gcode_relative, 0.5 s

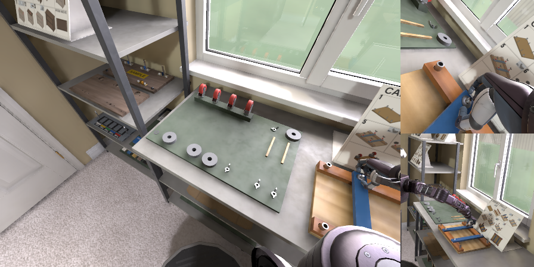R 221 -600 48, 0 0 -100, 87 -49 0, 19, tips 14 18 90, 14 61 92, 5 37 62, -8 35 54, -18 33 49. Base. Head -15 49. Camera 124 -24 553, 64 -17 -75, -26 -97 0

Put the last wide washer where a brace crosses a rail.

G91 G1 X4.1 Y6.4 Z31.1 A0.0 B0.0 C0.0 S20.9
M100 (thumb) -1.1 -2.7 -0.8
M100 (index) 0.0 1.6 0.0
M100 (ring) 0.0 -1.1 1.0
